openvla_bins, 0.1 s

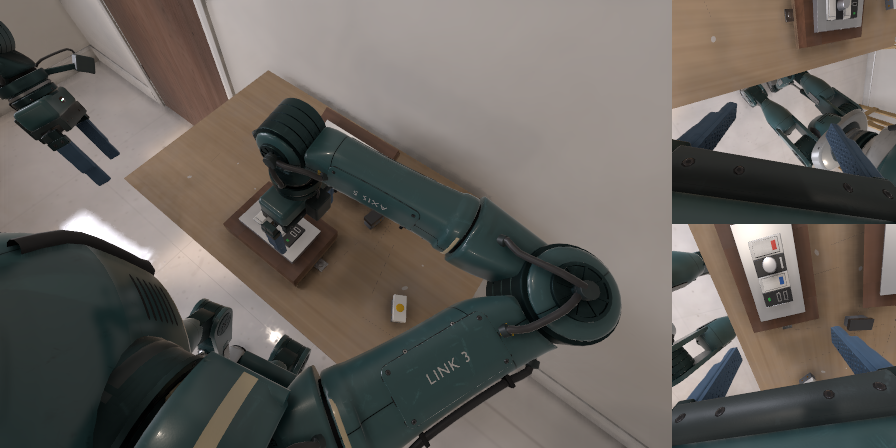R -53 -5 530, -2 43 90, 63 -70 35, 110. L -404 -107 551, 36 68 64, 40 51 -76, 110. Base. Camera 647, 2 -44 -90

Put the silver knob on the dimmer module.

140 134 120 128 128 128 255 128 128 128 128 128 128 255 128 128 128
